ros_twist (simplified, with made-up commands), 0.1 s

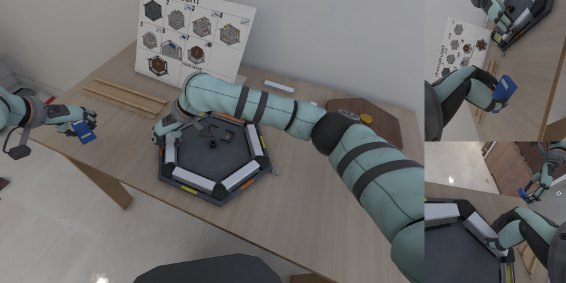R 481 55 36, 4 0 -100, 1 100 0, 20, tips 13 23 104, 18 56 105, 4 56 105. L 518 274 88, 25 16 -96, -54 84 0, 31, tips 12 -18 104, 18 -61 105, 3 -62 105. Base. Head -8 46. Camera 144 -10 496, 58 -10 -81, -14 -99 2

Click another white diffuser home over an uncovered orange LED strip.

right_twist: {linear: {x: 0.003, y: 0.000, z: -0.010}, angular: {x: 0.00, y: 0.04, z: 0.00}}
right_gripper: {position: 0.005}
right_thumb: {thumb_x: 0.000, thumb_y: 0.000, thumb_z: 0.000}
right_index: {index_x: 0.000, index_y: 0.000, index_z: 0.000}
right_middle: {middle_x: 0.000, middle_y: 0.000, middle_z: 0.000}
left_twist: {linear: {x: 0.000, y: 0.000, z: 0.000}, angular: {x: 0.00, y: 0.00, z: 0.00}}
left_gripper: {position: 0.016}
left_thumb: {thumb_x: 0.000, thumb_y: 0.000, thumb_z: 0.000}
left_index: {index_x: 0.000, index_y: 0.000, index_z: 0.000}
left_middle: {middle_x: 0.000, middle_y: 0.000, middle_z: 0.000}
cmd_vel: {linear: {x: 0.000, y: 0.000}, angular: {z: 0.00}}
head: {pan: 0.00, tilt: 0.00}
